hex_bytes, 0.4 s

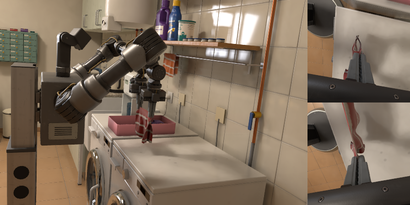R 13 318 1406, -3 100 9, 94 0 35, 2. L -50 318 1573, 2 100 -5, 94 0 35, 2. Base. Camera 1375, 2 18 98, 100 -8 0

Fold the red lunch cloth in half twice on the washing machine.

7FF7F67F8800800800FFF7FC7F57FF800800800FFF800800800
